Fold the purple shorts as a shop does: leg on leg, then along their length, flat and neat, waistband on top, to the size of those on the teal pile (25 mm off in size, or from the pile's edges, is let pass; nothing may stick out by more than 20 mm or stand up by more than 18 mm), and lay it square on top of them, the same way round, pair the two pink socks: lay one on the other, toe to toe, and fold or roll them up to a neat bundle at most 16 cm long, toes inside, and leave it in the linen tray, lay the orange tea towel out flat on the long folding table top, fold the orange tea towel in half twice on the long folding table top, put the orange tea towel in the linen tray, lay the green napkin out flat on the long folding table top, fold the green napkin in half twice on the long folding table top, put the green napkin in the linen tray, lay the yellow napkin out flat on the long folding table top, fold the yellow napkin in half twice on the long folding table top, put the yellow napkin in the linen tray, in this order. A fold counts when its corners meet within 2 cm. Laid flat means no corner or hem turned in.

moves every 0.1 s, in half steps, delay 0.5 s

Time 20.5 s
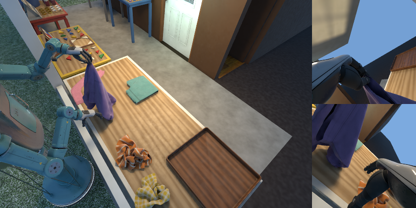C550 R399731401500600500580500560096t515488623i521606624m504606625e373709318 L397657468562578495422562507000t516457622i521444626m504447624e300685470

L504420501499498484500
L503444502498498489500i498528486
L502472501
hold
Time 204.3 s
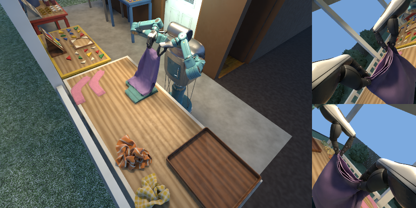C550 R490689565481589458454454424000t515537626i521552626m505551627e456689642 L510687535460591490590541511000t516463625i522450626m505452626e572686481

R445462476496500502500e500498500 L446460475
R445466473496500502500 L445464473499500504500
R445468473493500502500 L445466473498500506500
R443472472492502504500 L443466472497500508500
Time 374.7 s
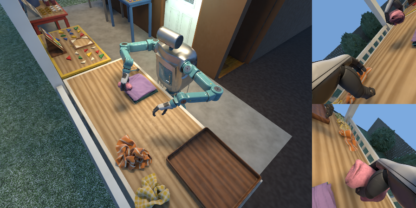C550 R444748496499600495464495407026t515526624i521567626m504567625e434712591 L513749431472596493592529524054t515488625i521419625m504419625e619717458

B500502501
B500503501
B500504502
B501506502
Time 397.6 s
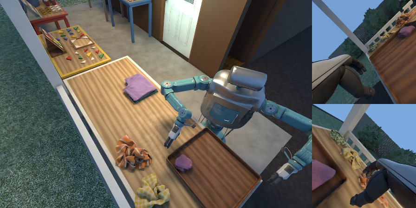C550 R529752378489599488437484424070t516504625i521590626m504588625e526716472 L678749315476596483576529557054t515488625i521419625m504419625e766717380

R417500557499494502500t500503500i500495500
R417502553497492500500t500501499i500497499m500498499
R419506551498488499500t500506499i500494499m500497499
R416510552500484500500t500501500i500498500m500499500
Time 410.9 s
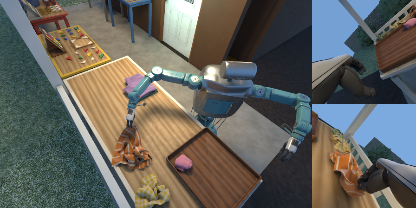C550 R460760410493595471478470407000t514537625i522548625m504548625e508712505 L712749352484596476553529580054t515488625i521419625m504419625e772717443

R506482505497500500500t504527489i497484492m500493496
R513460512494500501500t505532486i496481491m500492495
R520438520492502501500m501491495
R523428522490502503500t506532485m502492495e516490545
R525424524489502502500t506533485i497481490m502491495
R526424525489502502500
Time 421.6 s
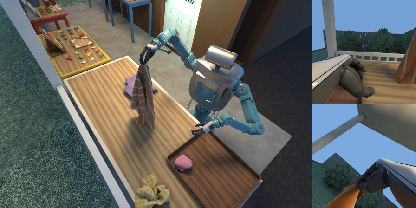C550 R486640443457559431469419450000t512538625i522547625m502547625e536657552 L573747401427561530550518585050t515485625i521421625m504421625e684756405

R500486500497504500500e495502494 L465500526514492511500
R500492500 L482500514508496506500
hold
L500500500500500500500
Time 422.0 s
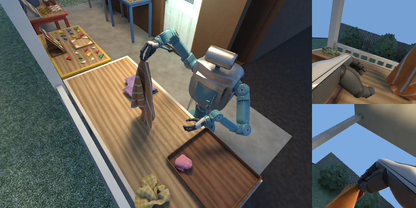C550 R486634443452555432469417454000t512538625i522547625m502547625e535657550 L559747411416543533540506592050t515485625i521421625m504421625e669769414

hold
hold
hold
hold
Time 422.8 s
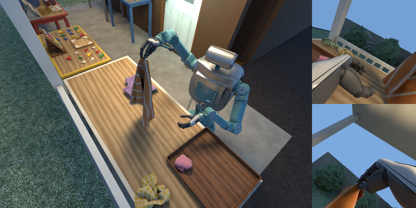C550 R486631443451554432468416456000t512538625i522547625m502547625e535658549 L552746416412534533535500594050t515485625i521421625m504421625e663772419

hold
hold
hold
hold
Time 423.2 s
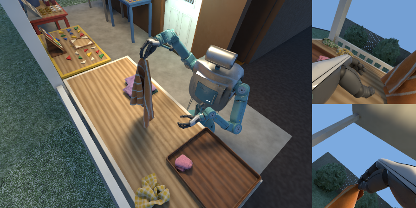C550 R486631443451554432468416456000t512538625i522547625m502547625e535658549 L552746416412534533535500594050t515485625i521421625m504421625e663772419

R502498501 L500496500
R503486502e503490502 L502484501e489504522
R505468504499500502500e503476502 L503466502499500502500e481500546
R505450506e501466498 L502452504e479486554
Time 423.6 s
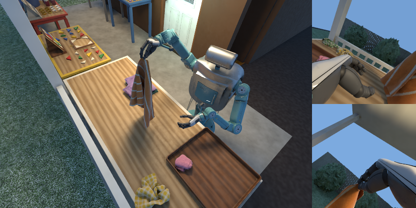C550 R486631443451554432468416456000t512538625i522547625m502547625e535658549 L552746416412534533535500594050t515485625i521421625m504421625e663772419

R504442505e499464492 L502444501e475474549
R500448500e497468490 L500450500e479468542
R498458496e497470490 L498456499e485466536
R498460499e496470492 L498460499e488464533
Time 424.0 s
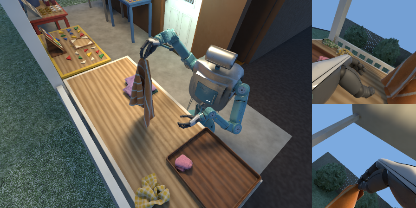C550 R487629443450554432468416457000t512538625i522547625m502547625e535656550 L552744416412534533535500594050t515485625i521421625m504421625e661772423

R498458499e496472492 L500460500e488464533
R497462498e493476490 L500462500e488466536
R496470495e492478491 L498470499e488466539
R495484496e490486497 L498484499501500498500e490476540
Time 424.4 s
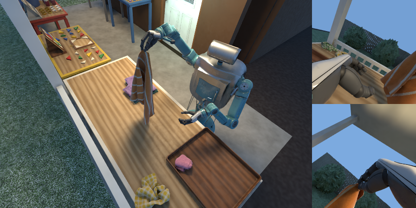C550 R487618444450553432469415457000t512538625i522547625m502547625e535649548 L553733416412534533535500594050t515485625i521421625m504421625e657766432

R496498499 L498496499
hold
R500500497
hold
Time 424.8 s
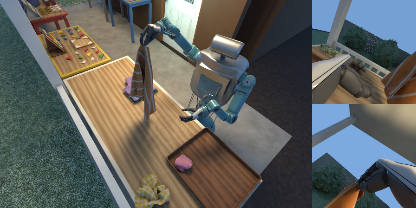C550 R487610443450553432469415457000t512538625i522547625m502547625e534643546 L553724416412534533535500594050t515485625i521421625m504421625e655759439

hold
L502498501
R500500500501500498500
hold
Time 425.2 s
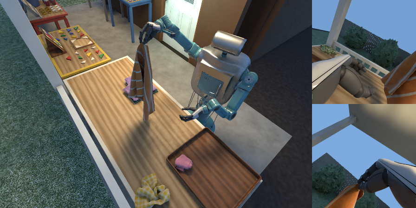C550 R486610443450553432469415457000t512538625i522547625m502547625e532643546 L552724416412534533535500594050t515485625i521421625m504421625e654757442

hold
hold
hold
hold
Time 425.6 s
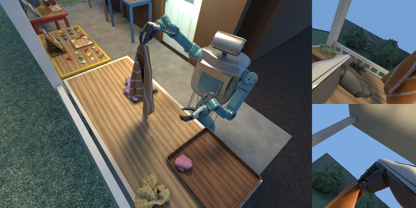C550 R486609443450553432469415457000t512538625i522547625m502547625e533642546 L552723416412534533535500594050t515485625i521421625m504421625e654757442

hold
hold
hold
hold
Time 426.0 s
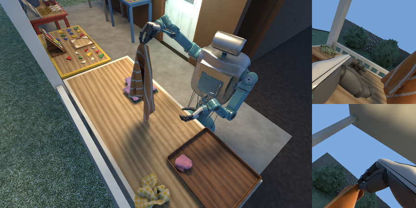C550 R486609443451554432468416456000t512538625i522547625m502547625e533642546 L552723416412534533535500594050t515485625i521421625m504421625e654757442

hold
hold
hold
hold
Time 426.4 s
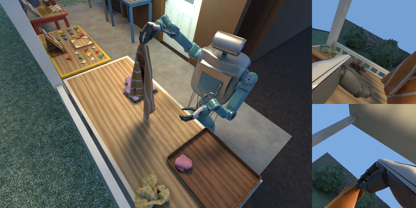C550 R486609443451554432468416456000t512538625i522547625m502547625e533642546 L552724416412534533535500594050t515485625i521421625m504421625e654757442

hold
hold
hold
hold
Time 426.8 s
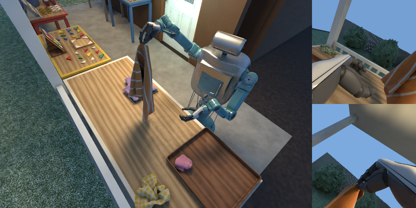C550 R486609443451554432468416456000t512538625i522547625m502547625e533642546 L552723416412534533535500594050t515485625i521421625m504421625e654757442

hold
hold
hold
hold
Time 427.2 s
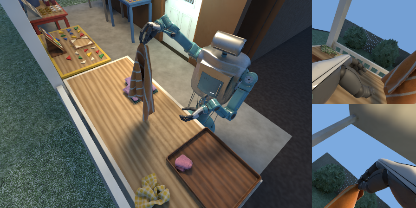C550 R486609443451554432468416456000t512538625i522547625m502547625e533642546 L552723416412534533535500594050t515485625i521421625m504421625e654757442

hold
hold
hold
R510502510500494500500 L502498497
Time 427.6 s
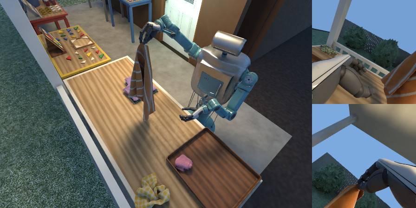C550 R486609443451554432468416456000t512538625i522547625m502547625e533642546 L552723416412534533535500594050t515485625i521421625m504421625e654757442

R520506520502488501500 L508498493500500503500e511498488
R530508533503480500500 L511496488e520496480
R537510538504476498500 L514496488500500503500e522496477
R540510540504474498500 L512494487502500504500e521494478
R538512539504474498500 L512496487e522496481
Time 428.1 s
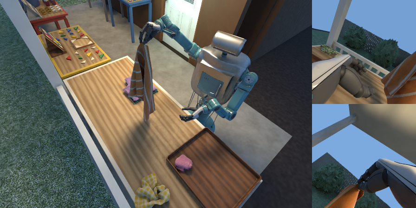C550 R487609443451554432468416456000t512538625i522547625m502547625e532643547 L552723416412534533535500594050t515485625i521421625m504421625e654757442

R535510537504474498500 L511496486500498503500
R530510533504474498500 L510498487500498503500
R527510530504472498500 L508498489502500504500
R524510528504468498500 L508498489502502504500
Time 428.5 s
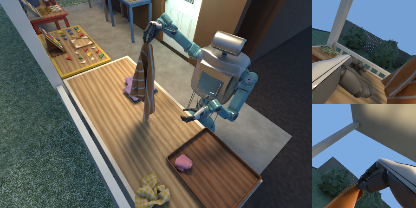C550 R493611449461555426475417451000t512538625i522547625m502547625e529646557 L555723414411532533535500594050t515485625i521421625m504421625e658757437

R521508526504464498500 L508498489502504504500
R519506524503462500500 L507500490502504504500
R516506525503460500500 L507500490502504504500
R516504525503460500500 L506498492501504506500
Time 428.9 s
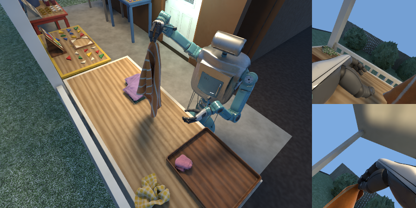C550 R501613456476557422484418445000t512538625i521547625m502547625e526651563 L557722411411530533535500594050t515485625i521421625m504421625e661756436

R517504520503460500500 L506498492502504504500
R517506518503460500500 L506498492502504504500
R512506517503460500500 L506498492502504504500
R511506516502462501500 L506500492502506504500
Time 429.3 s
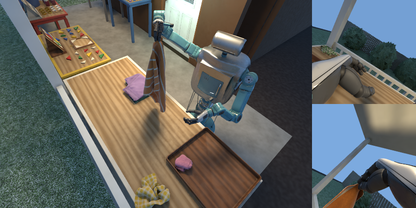C550 R506615462496559420498420441000t512538625i521547625m502547625e522657562 L559721409411527536537500593050t515485625i521421625m504421625e663756434

R509508512502462501500 L503500492502506504500
R505510506503462500500 L503500492502504504500
R502514501504466498500 L502500497502504504500
R501518498504474501500 L501502498
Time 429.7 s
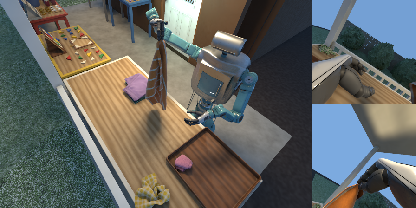C550 R511616466519561423515421441000t512538625i521547624m502548625e521659556 L560721407411524539540500592050t515485625i521421625m504421625e666756433

R503532500505484504500 L500506500500502503500
R502544501506490505500 L500510500
R499544502506494502500 L499512502
R500532500503496502500 L499508502
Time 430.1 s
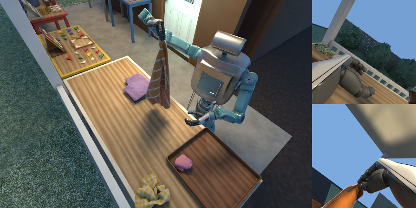C550 R513618469539562432531421447000t512538625i521547624m502548625e524656543 L561721406412521542543500590050t515485625i521421625m504421625e667755432

R501518498502498501500 L500504500
hold
hold
hold
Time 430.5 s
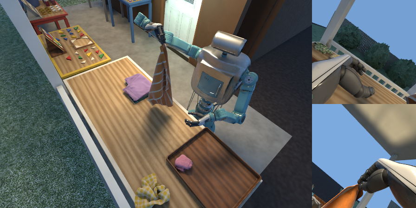C550 R513625469545565439539424448000t512538625i521547624m502548625e523658541 L561722406412519543544500590050t515485625i521421625m504421625e668756432

hold
hold
hold
hold
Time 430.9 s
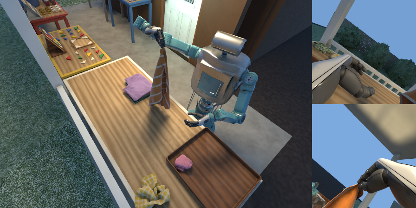C550 R513628469546566440540424448000t512538625i521547624m502548625e522660542 L561723406412519543544500590050t515485625i521421625m504421625e669756432

hold
hold
hold
hold
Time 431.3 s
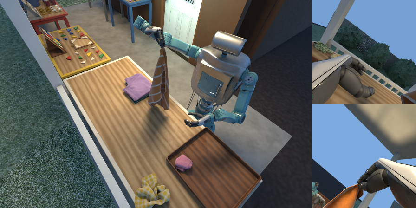C550 R513628469546566440540425448000t512538625i521547624m502548625e522660542 L561723406412519543544500590050t515485625i521421625m504421625e669756432

hold
hold
hold
hold
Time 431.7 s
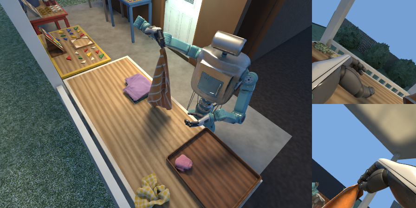C550 R513628469546566440540425448000t512538625i521547624m502548625e522660542 L561723406412519543544500590050t515485625i521421625m504421625e669756432

hold
hold
hold
hold
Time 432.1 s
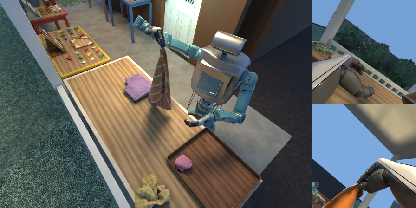C550 R513628469546566440540425448000t512538625i521547624m502548625e522660542 L561723406412519543544500590050t515485625i521421625m504421625e669756432

hold
hold
hold
hold
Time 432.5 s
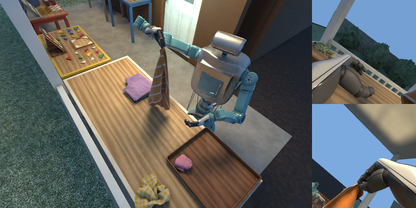C550 R513628469546566440540425448000t512538625i521547624m502548625e522660542 L561723406412519543544500590050t515485625i521421625m504421625e669756432

hold
hold
hold
hold
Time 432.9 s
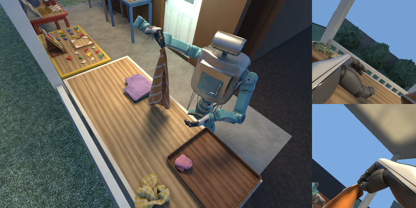C550 R513628469546566440540425448000t512538625i521547624m502548625e522660542 L561723406412519543544500590050t515485625i521421625m504421625e669756432

hold
hold
hold
hold
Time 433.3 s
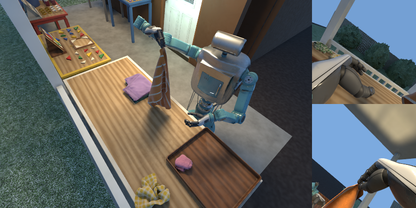C550 R513628469546566440540425448000t512538625i521547624m502548625e522660542 L561723406412519543544500590050t515485625i521421625m504421625e669756432

hold
hold
hold
hold
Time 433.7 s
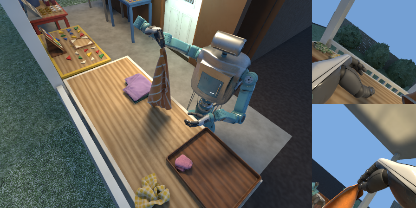C550 R513628469546566440540425448000t512538625i521547624m502548625e522660542 L561723406412519543544500590050t515485625i521421625m504421625e669756432

hold
hold
hold
hold
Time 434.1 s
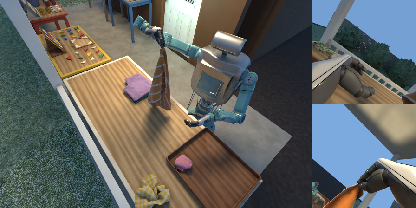C550 R513628469546566440540425448000t512538625i521547624m502548625e522660542 L561723406412519543544500590050t515485625i521421625m504421625e669756432

hold
hold
hold
hold
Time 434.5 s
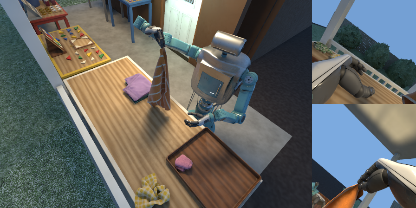C550 R513628469546566440540425448000t512538625i521547624m502548625e522660542 L561723406412519543544500590050t515485625i521421625m504421625e669756432

hold
hold
hold
hold
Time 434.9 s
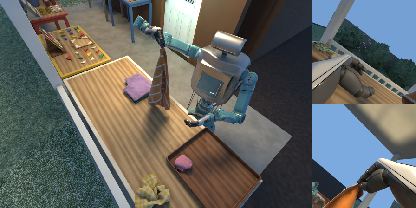C550 R513628469546566440540425448000t512538625i521547624m502548625e522660542 L561723406412519543544500590050t515485625i521421625m504421625e669756432

hold
hold
hold
hold
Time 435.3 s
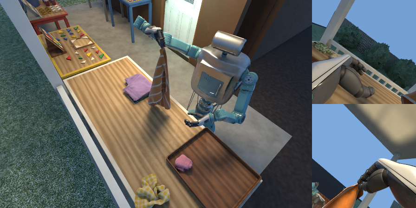C550 R513628469546566440540425448000t512538625i521547624m502548625e522660542 L561723406412519543544500590050t515485625i521421625m504421625e669756432

R503500502 L498498503500508500500t500496500i500504500m500504500
R506500505500498500500 L493496510502516501500t500495500i500505500m500505500e510482473
R512500507500496500500 L490496517503526502500t500495500i500505500m500505500
R517500508500496500500 L488494523505534504500t500495500i500505500m500505500
R520502510500496500500 L486494525505536504500t500497500i500502500m500501500
R520502510500494500500 L486492525504536505500t500491498i500505499m500503499
